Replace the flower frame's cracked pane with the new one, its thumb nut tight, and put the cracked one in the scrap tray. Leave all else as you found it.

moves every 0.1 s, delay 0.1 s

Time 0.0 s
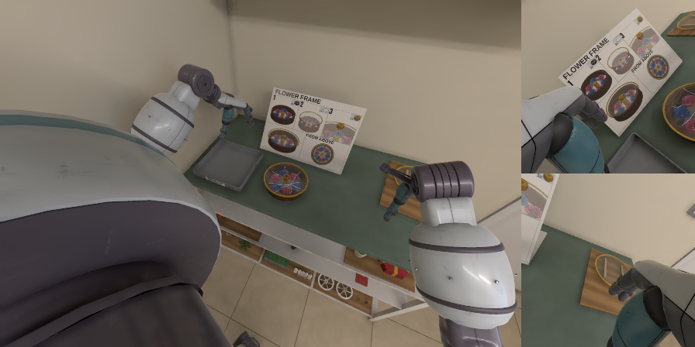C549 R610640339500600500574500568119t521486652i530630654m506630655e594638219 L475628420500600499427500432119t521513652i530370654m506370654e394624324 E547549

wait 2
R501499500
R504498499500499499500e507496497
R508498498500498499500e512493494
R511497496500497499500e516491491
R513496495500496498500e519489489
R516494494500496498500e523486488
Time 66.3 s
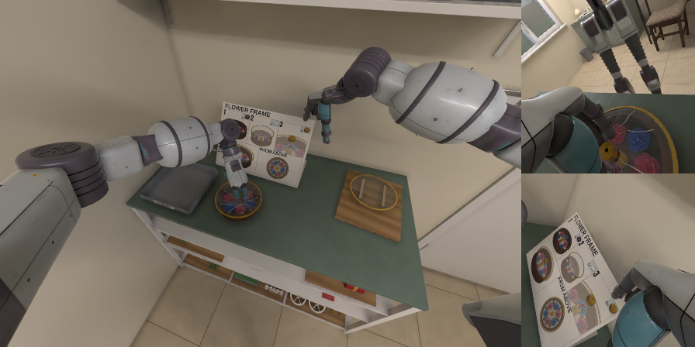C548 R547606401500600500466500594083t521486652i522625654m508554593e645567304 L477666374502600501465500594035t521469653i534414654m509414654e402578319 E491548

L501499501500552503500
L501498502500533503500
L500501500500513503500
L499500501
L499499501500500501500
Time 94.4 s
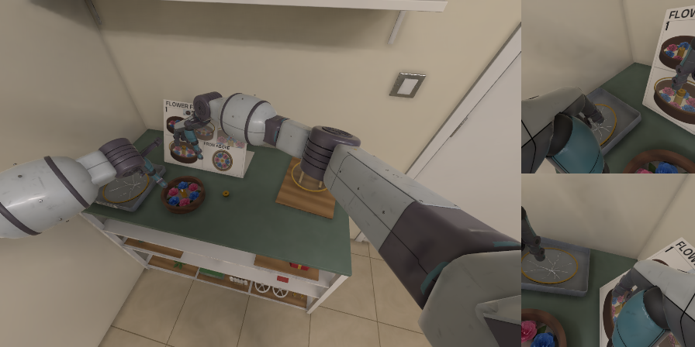C548 R422646417488598485418499557085t522487652i522629653m508554593e540585343 L396645380513597520582501443086t521514652i522370653m508446593e344582259 E491548

B494489496
hold
hold
L498501501
hold
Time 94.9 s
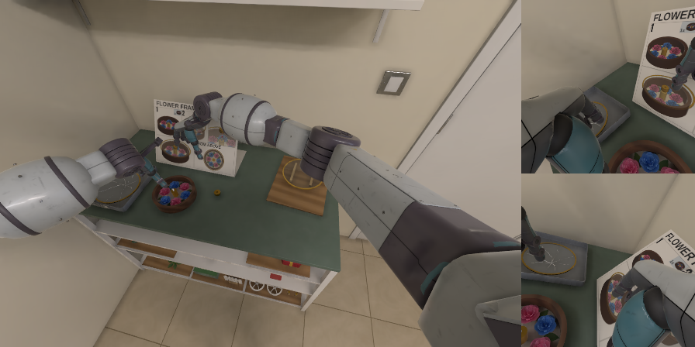C548 R422645417488598485418499557085t522487652i522629653m508554593e540585343 L396645380513597520582501443086t521514652i522370653m508446593e344582259 E491548

hold
hold
hold
hold
hold
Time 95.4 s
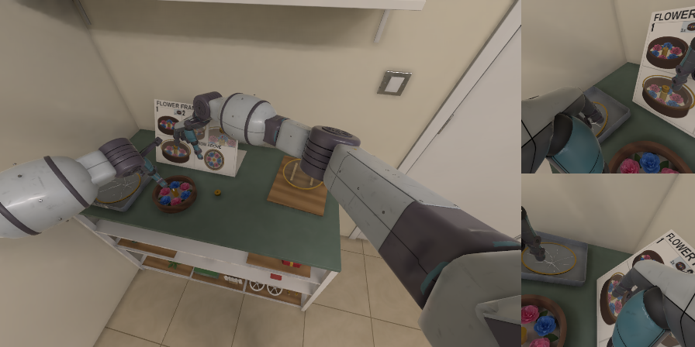C548 R422646417488598485418499557085t522487652i522629653m508554593e540585343 L396645380513597520582501443086t521514652i522370653m508446593e344582259 E491548

hold
hold
hold
hold
hold
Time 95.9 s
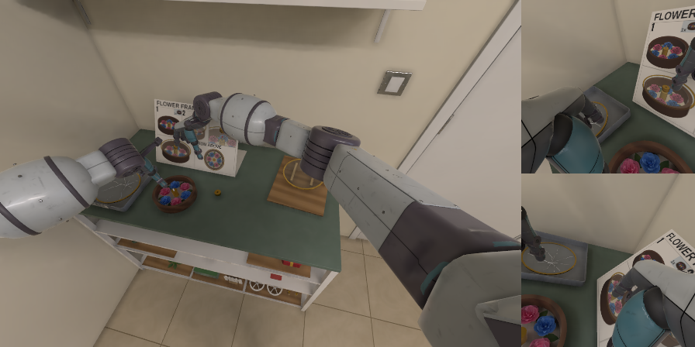C548 R422646417488598485418499557085t522487652i522629653m508554593e540585343 L396645380513597520582501443086t521514652i522370653m508446593e344582258 E491548

hold
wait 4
R507499496500501500500 L506499499500501500500
R516497492500503500500 L514498497500503500500
R531495486500505500500 L527496494500506500500
R542493481499506501500 L537494493500508500500
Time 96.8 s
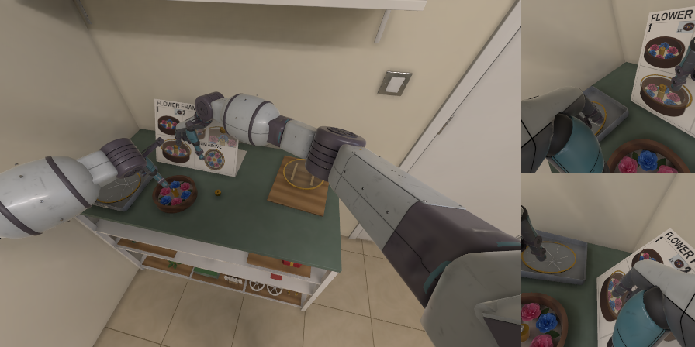C548 R426645415488598485419499559085t522487652i522629653m508554593e546585343 L399645379514597520581500441086t521514652i522370653m508446593e345583259 E491548

R549492478499507501500 L544493492500509500500e506503511
R551492478499508501500e563500493 L546494493500509500500e508503514
R552493479499508500500 L545495495500509500500e510505515
R553494480498508500500 L545496496500510500500e512507517
R554497480498509500500 L547498497499511500500e513508519
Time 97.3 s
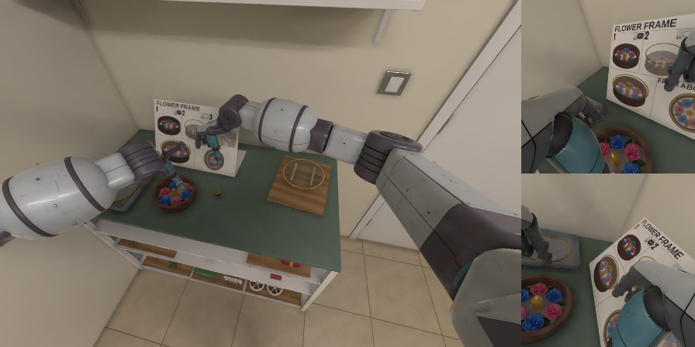C548 R450641405485598488428498569085t522487652i522629653m508554593e577586340 L420641376516597518571501429086t521514652i522370653m508446593e348585265 E491548

R555498482498509500500 L547498499499510500500e515508520
R556497485498509500500 L548497502500510499500e517508522
R556497488498510500500 L548499503500511499500e518508523
R556503488498510500500 L548503504500511500500e520509524
R556501491499510500500 L548502507500511500500e523508525
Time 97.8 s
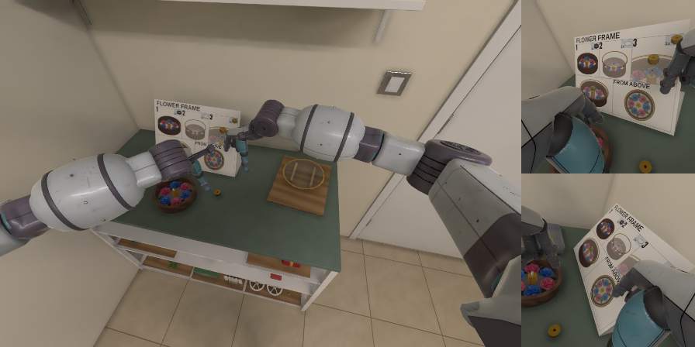C548 R478639396482598489441499581085t522487652i522629653m508554593e606586329 L446641375519597514556500417086t521514652i522370653m508446593e356589276 E491548

R557501494499511500500 L549502510500511500500e525507525
R557506495499511500500 L549506511500511499500e526508525
R556508498499511500500 L548506514500512499500e527508525
R556508500499512501500 L547507517500512500500e529507525
R555509503499512501500 L547509519501511500500e531506525
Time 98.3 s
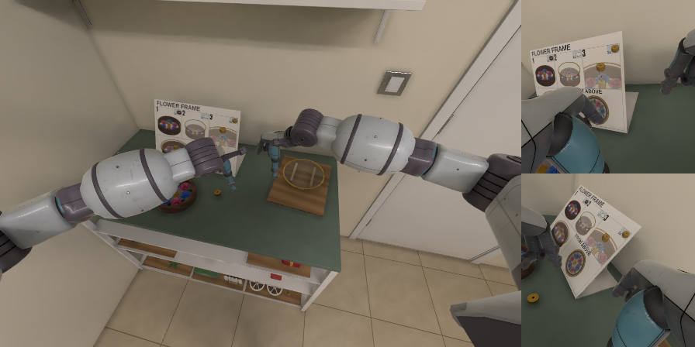C548 R508641393480598492458499591085t522487652i522629653m508554593e629583314 L471643380522597509537500407086t521514652i522370653m508446593e370593289 E491548

R555510505500512500500 L548510520501511499500e532505524
R555513507500512500500 L547511522501512499500e533505524
R554513509500512500500 L545512525501512500500e535504523
R553516511499512500500 L544515527500511500500e537504522
R552515514500513500500 L543515530501511499500e538503522
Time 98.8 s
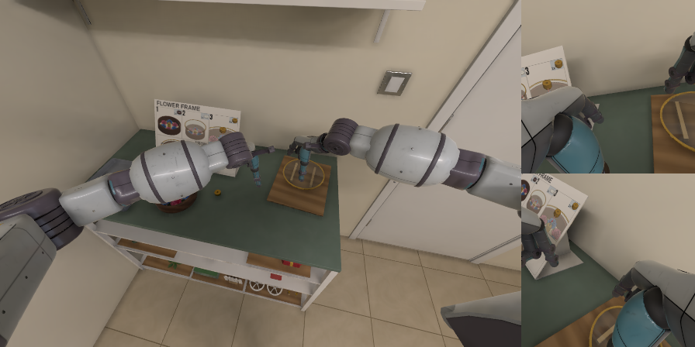C548 R537647396477597496480499598085t522487652i522629653m508554593e644579300 L497648391523597504516500401086t522514652i522370653m508446593e388596303 E491548

R552518516500513500500 L542516531501511499500e539502521
R549519518500512500500 L541517532501510499500e541501520
R546520519500512500500 L538517533501510499500
R541522518500511500500 L534520530501509499500
R530523513501508500500 L524522522501506500500
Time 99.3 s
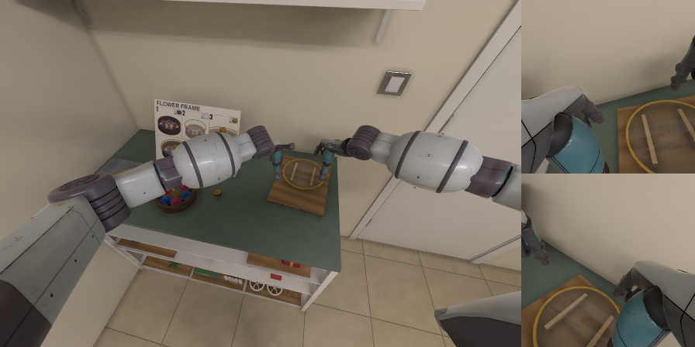C548 R564656405476597501502500600085t522487652i522629653m508554593e650578293 L519657407524597499496500400086t522514652i522370653m508446593e410596314 E491548

R518521509501505500500 L514521514501503500500
R507517503 L505517507501501499500
R501512501 L500513502
R499506500 L499507500
L499503500501500500500
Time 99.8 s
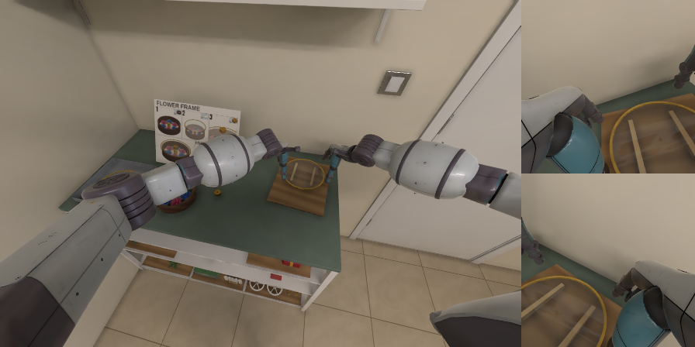C548 R573666409476597503510500599085t522487652i522629653m508554593e649581292 L527666414524597498490500401086t522514652i522370653m508446593e421599316 E491548

L500500500
hold
hold
R500500500
hold
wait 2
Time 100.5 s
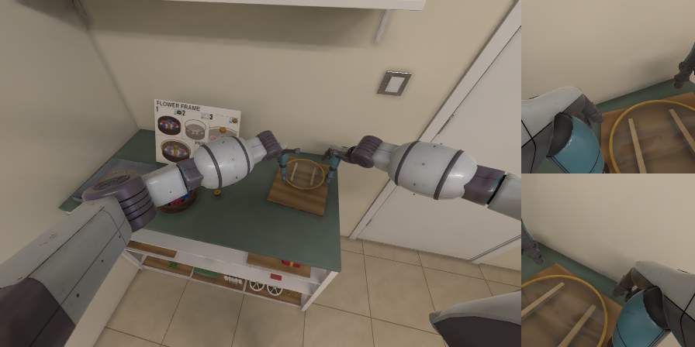C548 R573667409476597503510499599085t522487652i522629653m508554593e649582292 L527667414524597498490501401086t522514652i522370653m508446593e421599316 E491548

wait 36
R500503500t500503501i500497501 L500503500t500496501i500502500
R500506501 L500506501t500497501i500501500e502499501
R500511502 L501511502t500497501i500503501
R500514503i499499500 L502513503
R500516502 L502516501
R500515501 L502515501
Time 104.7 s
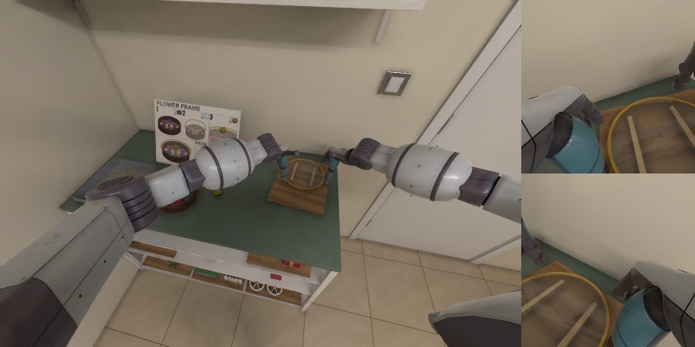C548 R573671410476597503510500599080t522489653i522626654m508554593e648584293 L527671415524597498490501401081t522510653i522373654m508446593e423600316 E491548

R499511501 L502512501
R499510500 L501510500
R499507500 L501507499
R499504500 L501504500
L501502500
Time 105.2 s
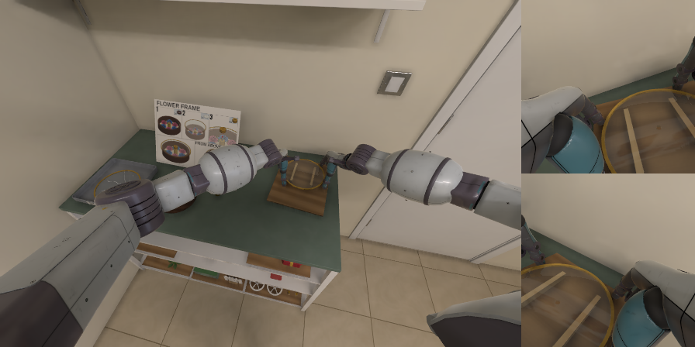C548 R573677410476597503510500599080t522490653i521626654m508554593e646587293 L528677415524597498490501401081t522510653i522374654m508446593e425603315 E491548

hold
Lt500499500
hold
hold
hold
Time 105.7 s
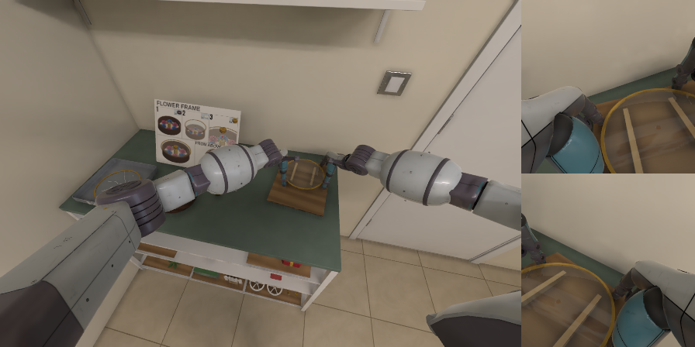C548 R572677410476597503510499599080t522490653i521626654m508554593e646587293 L528677415524597498490500401081t521511653i522374654m508446593e426603315 E491548

R499500501 L501501500
R498499501 L502500500t500498501
R497499501 L504500500
R496499501e499498503 L505499500
R496500500 L505499499
R495500500 L505500499
